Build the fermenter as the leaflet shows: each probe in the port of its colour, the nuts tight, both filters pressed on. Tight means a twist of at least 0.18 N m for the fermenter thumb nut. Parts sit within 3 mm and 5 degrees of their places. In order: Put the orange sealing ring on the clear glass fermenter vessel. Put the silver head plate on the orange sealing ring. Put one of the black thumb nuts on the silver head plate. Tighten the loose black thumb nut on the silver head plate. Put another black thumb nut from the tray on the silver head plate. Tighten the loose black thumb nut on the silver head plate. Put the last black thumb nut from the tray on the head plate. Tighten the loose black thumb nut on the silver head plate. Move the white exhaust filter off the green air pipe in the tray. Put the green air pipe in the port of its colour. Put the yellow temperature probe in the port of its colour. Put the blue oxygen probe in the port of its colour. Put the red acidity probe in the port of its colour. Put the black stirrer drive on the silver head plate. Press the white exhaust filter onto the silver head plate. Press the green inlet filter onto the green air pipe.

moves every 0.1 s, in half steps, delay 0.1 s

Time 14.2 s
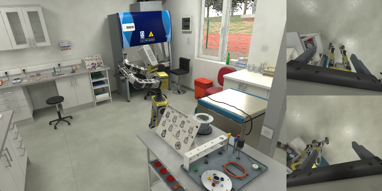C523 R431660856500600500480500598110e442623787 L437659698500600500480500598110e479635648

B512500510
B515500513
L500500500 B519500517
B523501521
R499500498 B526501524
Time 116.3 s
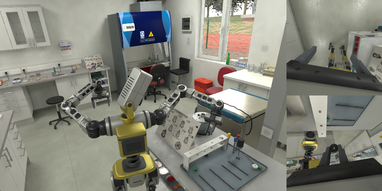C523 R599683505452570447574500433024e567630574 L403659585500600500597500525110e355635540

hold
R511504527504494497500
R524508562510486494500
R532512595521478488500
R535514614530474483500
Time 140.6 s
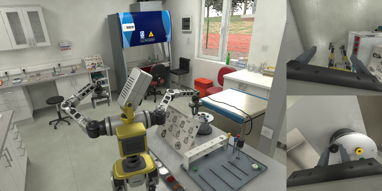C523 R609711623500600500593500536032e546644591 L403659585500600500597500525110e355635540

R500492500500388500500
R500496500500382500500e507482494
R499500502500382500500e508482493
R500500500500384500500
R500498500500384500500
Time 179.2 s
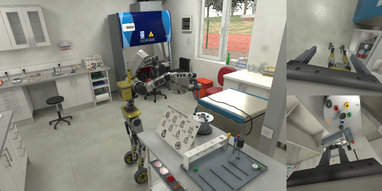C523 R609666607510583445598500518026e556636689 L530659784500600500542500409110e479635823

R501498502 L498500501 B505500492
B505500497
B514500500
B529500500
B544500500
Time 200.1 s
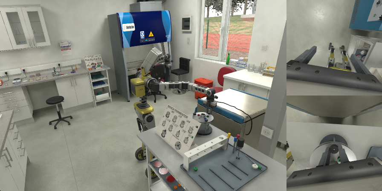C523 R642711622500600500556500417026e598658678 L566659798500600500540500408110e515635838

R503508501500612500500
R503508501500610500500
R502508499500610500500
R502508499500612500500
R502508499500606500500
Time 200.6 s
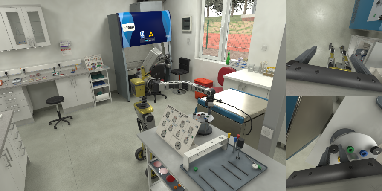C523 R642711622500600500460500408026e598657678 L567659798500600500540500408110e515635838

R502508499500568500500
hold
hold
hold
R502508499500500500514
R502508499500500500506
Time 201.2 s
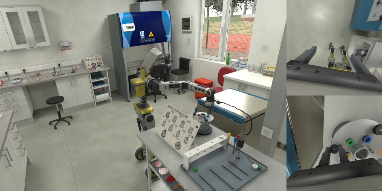C523 R642711622500600500435500424026e598657678 L567659798500600500540500408110e515635838

hold
hold
R498496501500474500500
R498494501500428500500e500506500
R500494500500392500500
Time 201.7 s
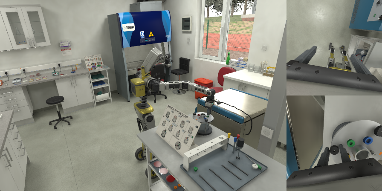C523 R642712622500600500446500416032e598657678 L567659798500600500540500408110e515635838

R500496500500380500500
R500498500500378500500
R500500500500380500500
R500502500500380500500
R500502500500378500500
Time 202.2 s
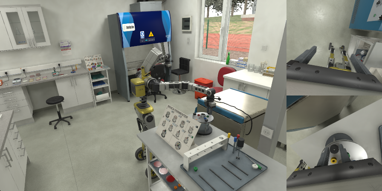C523 R642711622500600500549500413032e598658678 L567659798500600500540500408110e515635838

R499500498500378500500
R499500498500380500500
R500500500500380500500
R500500500500378500500
R500500500500378500500
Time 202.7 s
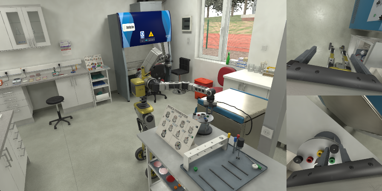C523 R642711621500600500600500505032e598658678 L567659798500600500540500408110e515635838

R500500500500378500500
R500500500500380500500e500512500
R500500500500380500500
R500500500500378500500
R500500500502378499500
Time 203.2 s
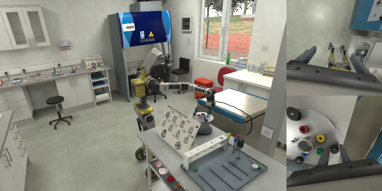C523 R642711621499600500540501592032e598660678 L567659798500600500540500408110e515635838

R500500500502380499500
R500500500500380500500
R501500502500378500500
R501502502500378500500
R500500500500378500500
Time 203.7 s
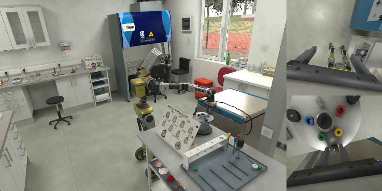C523 R642711622500600500436500577032e598661678 L567659798500600500540500408110e515635838

R500500500500380500500e498512496
R500500500500380500500
R500502500500378500500
R500500500500404500500
R500500500501452502500
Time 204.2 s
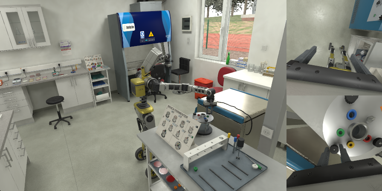C523 R642712621500600500402500479032e597664678 L567659798500600500540500408110e515635838

R500500500501488502491
hold
hold
hold
R500500500500526500496
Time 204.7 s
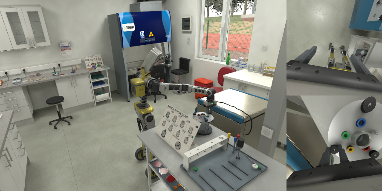C523 R642711621499600500405499467025e597664677 L567659798500600500540500408110e515635838

R500500500499574498500
R500500500499608498500
R500500500500620500500
R500500500500620500500
R500500500500620500500
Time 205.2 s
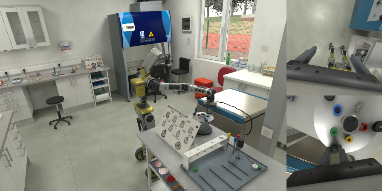C523 R642712621499600500415500553025e598662678 L567659798500600500540500408110e515635838

R500500500500622500500
R502500499499622498500
R502500499500622500500
R502500499500622500500
R502500499498622501500e500502500
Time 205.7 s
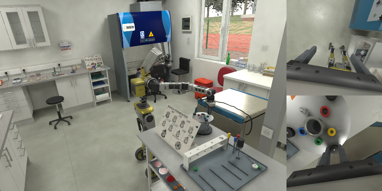C523 R642712621499600501510500599025e598660678 L567659798500600500540500408110e515635838

R500500500498620501500
R500500500499620498500
R500500500499622498500
R500500500500622500500
R502500499500622500500
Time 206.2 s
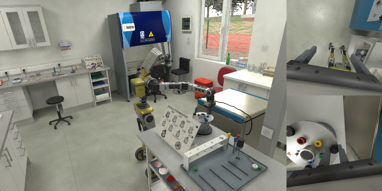C523 R642712622500600500594500535025e598659678 L567659798500600500540500408110e515635838

R502500499500622500500
R502500499500620500500
R500500500500620500500
R500500500500622500500
R502500499500622500500
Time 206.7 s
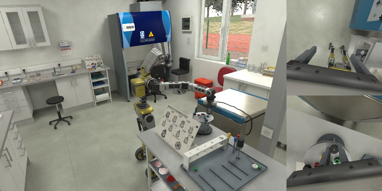C523 R642712622500600500573500432025e598658679 L567659798500600500540500408110e515635838

R502500499500620500500
R502500499500620500500
R502500499500622500500
R502500499500622500500
R502500499500622500500
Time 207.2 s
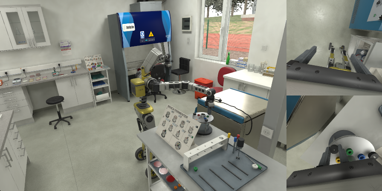C523 R642712622500600500472500404025e598657678 L567659798500600500540500408110e515635838

R502500499500594500500
R502500499499548498500
hold
hold
R502500499500500500515
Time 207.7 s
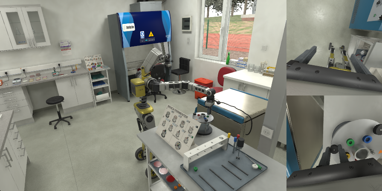C523 R642712622500600500434500425025e598656678 L567659798500600500540500408110e515635838

R502500499500500500506
R500500500500490500500
R498500501500450500500e499508503
R500500500500406500500
R500500500500384500500
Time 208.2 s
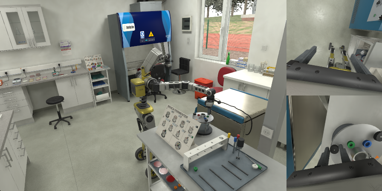C523 R642712621500600500464500407031e598657678 L567659798500600500540500408110e515635838

R500500500500380500500
R500500500500378500500
R500500500500378500500
R500500500500378500500
R500500500500378500500
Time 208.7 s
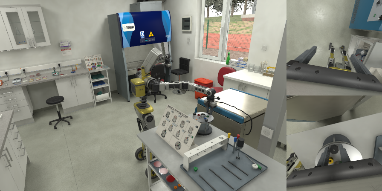C523 R642712621500600500567500426031e598658678 L567659798500600500540500408110e515635838

R500500500500380500500
R500500500500380500500
R500500500500378500500e500508500
R499500498500378500500e499512498
R499500498500380500500
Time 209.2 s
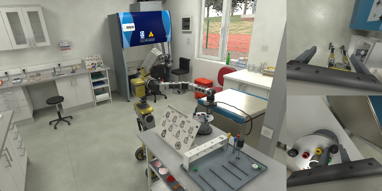C523 R642712621500600500596500527031e598659678 L567659798500600500540500408110e515635838

R500500500500380500500
R498500501500378500500
R500500500500378500500
R500500500500380500500
R500500500500380500500
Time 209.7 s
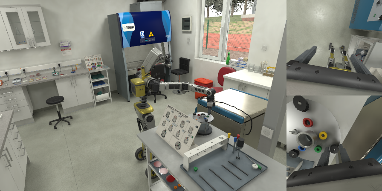C523 R642712621500600500519500598031e598660678 L567659798500600500540500408110e515635838

R500500500500378500500
R500500500500378500500
R500500500500378500500
R500500500500380500500
R500500500501380502500
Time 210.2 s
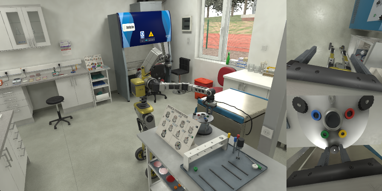C523 R642712621500600500421500561031e598661678 L567659798500600500540500408110e515635838

R500500500501378502500e498512496
R500500500500378500500e498514496
R500500500500388500500
R501498502502428499500
R500500500500472500491
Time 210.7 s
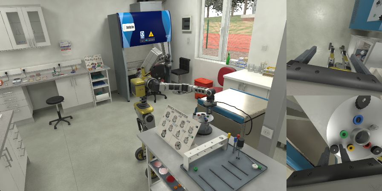C523 R642711621500600500405500469031e597664677 L567659798500600500540500408110e515635838

R500500500500496500500
hold
hold
R500500500500508500496
R500500500500550500500
R500502500500594500500
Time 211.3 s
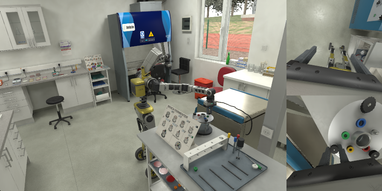C523 R642711621500600500404500473026e597663678 L567659798500600500540500408110e515635838

R500502500500616500500
R500502500500620500500
R500502500500622500500
R500502500500622500500
R500500500500622500500
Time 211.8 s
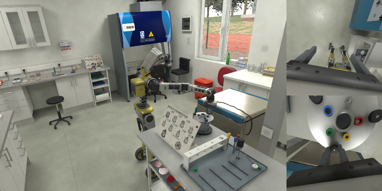C523 R642711621500600500429500571026e598661678 L567659798500600500540500408110e515635838

R502502499500620500500
R502502499500620500500
R502502499500622500500
R502502499500622500500
R502502499500622500500e500502500
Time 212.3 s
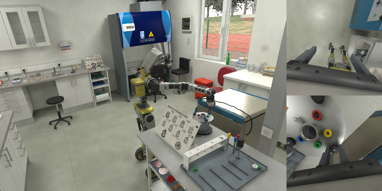C523 R642711622500600500532500595026e598659678 L567659798500600500540500408110e515635838

R502502499500622500500
R502502499500620500500
R501502497500620500500
R501502497498622501500
R501502497498622501500
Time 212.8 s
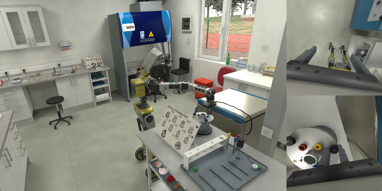C523 R642712622500600501599500514026e598659678 L567659798500600500540500408110e515635838

R502502499500622500500
R501502502500622500500
R501502502500620500500
R503502501500620500500
R503502501500622500500
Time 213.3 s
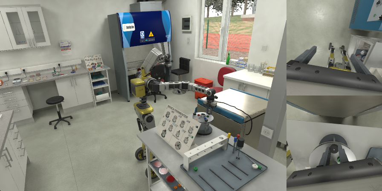C523 R642712621500600500557500418025e598657678 L567659798500600500540500408110e515635838

R503502501500622500500
R502502499500620500500
R504502498499620498500
R504502498499614498500
R504502498500572500500
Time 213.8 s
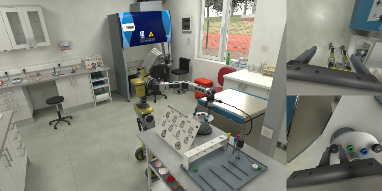C523 R642712622500600500452500412025e598657678 L567659798500600500540500408110e515635838

R504502498500528500500
hold
hold
R504502498499498498507
hold
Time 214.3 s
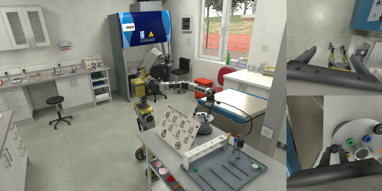C523 R642712622500600500434500425027e598657678 L567659798500600500540500408110e515635838

R500502500500490500500
R498500501500450500500
R498500501500406500500
R500500500500384500500e499510498
R500500500500380500500
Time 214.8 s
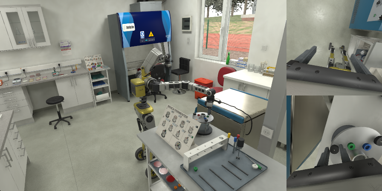C523 R642712622500600500474500403032e598657678 L567659798500600500540500408110e515635838

R499500498500380500500
R500500500500378500500
R500500500500378500500
R500500500500378500500
R500500500500380500500
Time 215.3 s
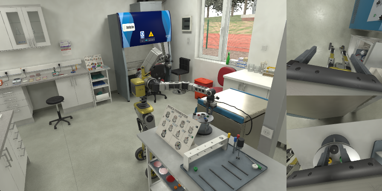C523 R642712622500600500575500434032e598658678 L567659798500600500540500408110e515635838

R500500500500380500500
R500500500500378500500
R500500500500378500500
R500500500500380500500
R500500500500380500500
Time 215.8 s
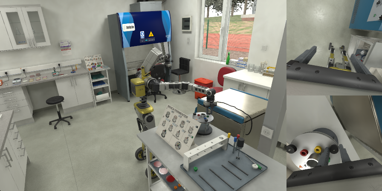C523 R642712622499600500593501537032e598659678 L567659798500600500540500408110e515635838

R500500500502378499500
R500500500502378499500e499510498
R500500500500380500500
R499500498500380500500
R500500500500378500500
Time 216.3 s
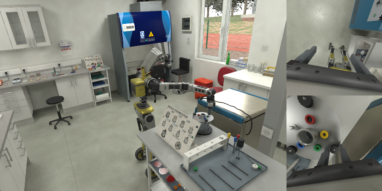C523 R642712621499600500508500600032e598661678 L567659798500600500540500408110e515635838

R499500498500378500500
R500500500500378500500
R500500500500380500500
R501502502500380500500
R501502502500378500500
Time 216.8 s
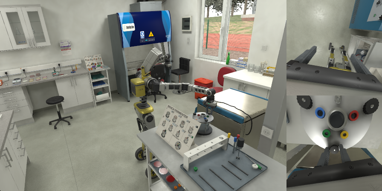C523 R642712621500600499415500552032e598662678 L567659798500600500540500408110e515635838

R500500500501378502500
R499500498501388502500
R499500498502428499500
R500500500502472499491
R500500500500496500500
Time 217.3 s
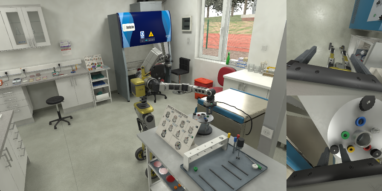C523 R642712621500600500405500467032e597663677 L567659798500600500540500408110e515635838

hold
hold
R500500500500508500500
R500500500500550500495
R500500500500594500500
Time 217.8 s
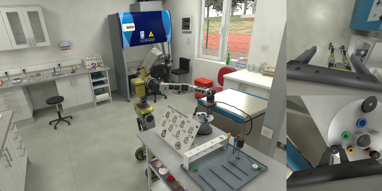C523 R642712621500600500404500473026e598663678 L567659798500600500540500408110e515635838

R501500502500616500500e501498502
R501498502500620500500e501500502
R501498502500622500500
R500498500500622500500
R502498499500620500500
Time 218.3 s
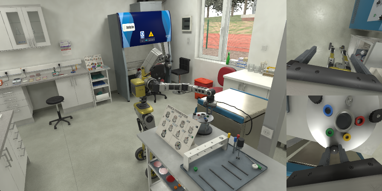C523 R642712621500600500430500571026e598662678 L567659798500600500540500408110e515635838

R502498499500620500500
R502498499500622500500
R502498499500622500500
R502498499500622500500
R502498499500622500500
